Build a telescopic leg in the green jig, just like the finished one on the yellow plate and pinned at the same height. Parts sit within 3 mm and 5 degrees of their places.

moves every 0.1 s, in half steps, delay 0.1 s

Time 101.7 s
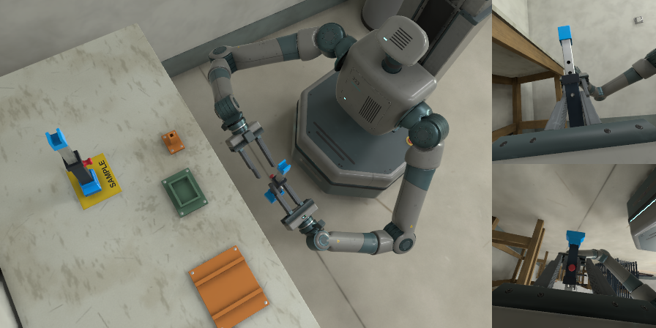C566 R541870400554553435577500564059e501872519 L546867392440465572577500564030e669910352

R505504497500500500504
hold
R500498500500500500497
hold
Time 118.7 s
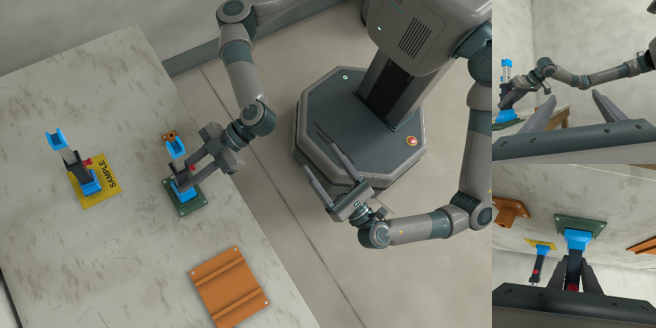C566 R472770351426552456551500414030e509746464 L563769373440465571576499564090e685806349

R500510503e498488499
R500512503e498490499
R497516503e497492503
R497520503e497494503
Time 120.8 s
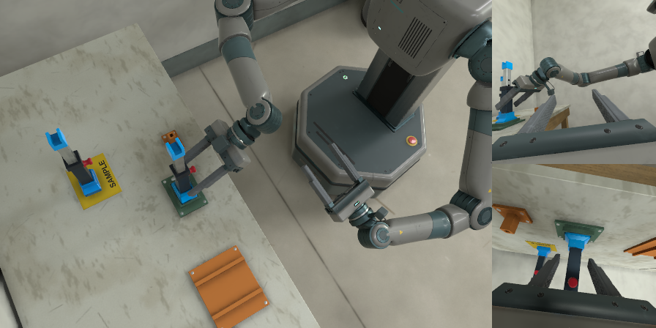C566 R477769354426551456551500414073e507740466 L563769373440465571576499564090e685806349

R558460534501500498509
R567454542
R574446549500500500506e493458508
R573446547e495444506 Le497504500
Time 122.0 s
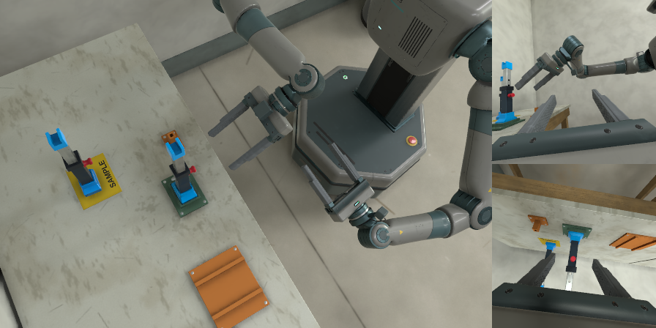C566 R499754367427552456551500414093e506723469 L563769373440465571576499564090e685806349

R502496501
hold
hold
hold
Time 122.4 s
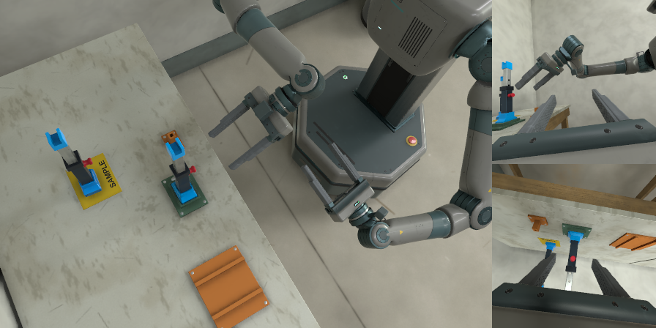C566 R500754367426552456551500414090e506723469 L563769373440465571576499564090e685806349

R500498503
hold
hold
hold
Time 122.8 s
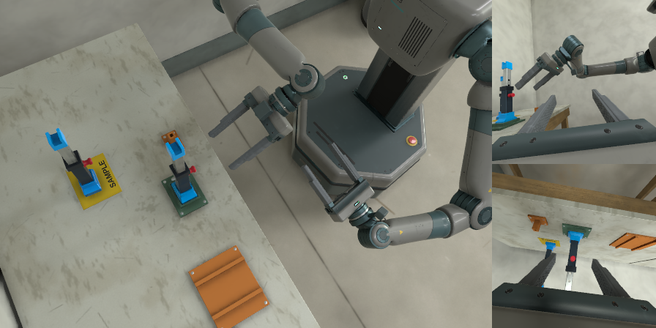C566 R500754367426552456551500414090e506723469 L563769373440465571576499564090e685806349

hold
hold
hold
hold
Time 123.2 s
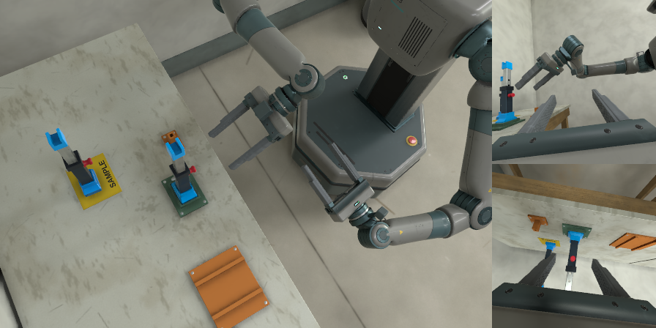C566 R500754367426552456551500414090e506723469 L563769373440465571576499564090e685806349

done
